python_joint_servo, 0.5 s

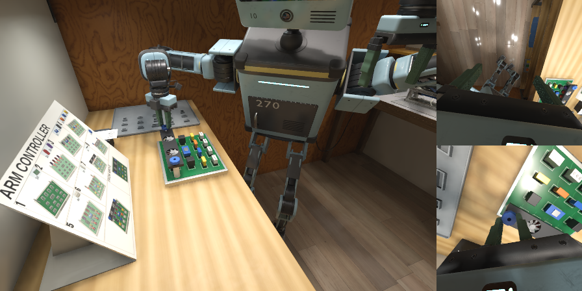R joints 107 98 -71 137 -85 93 45, 314 -415 905, -1 -1 -100, 10 99 -1, 29. L joints 162 52 -85 114 -49 112 -78, 354 241 1160, 0 0 -100, 52 -86 0, 110. Torso joints 353. Base. Camera 938 73 1293, -78 -32 -54, -38 92 0
right.servo_j([1.876, 1.704, -1.245, 2.385, -1.482, 1.621, 0.788])
right.gripper.move(0.029)
left.servo_j([2.825, 0.912, -1.477, 1.989, -0.859, 1.954, -1.355])
left.gripper.move(0.110)
torso.move(0.353)
base.move(0.000, 0.000, 0.000)

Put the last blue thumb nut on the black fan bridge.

right.servo_j([1.872, 1.702, -1.257, 2.382, -1.488, 1.610, 1.912])
right.gripper.move(0.019)
left.servo_j([2.822, 0.912, -1.478, 1.989, -0.861, 1.952, -1.356])
torso.move(0.354)
